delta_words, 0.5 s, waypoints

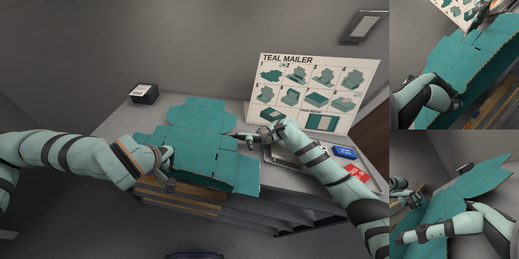R 139 397 275, -65 33 -69, -67 18 72, 81, tips 68 -22 81, 22 120 82, 3 129 86. L -80 373 200, -1 100 -3, -27 -3 -96, 0, tips 14 -32 104, 17 -42 105, 4 -43 104. Base. Head 0 31. Camera 1267, 0 72 70, 100 0 0

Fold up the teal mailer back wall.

R left 7 near 5 tipleft 1t500499500i501501499m500500500 L down 4t504481492i499514493m500504498 B500500500 E499500
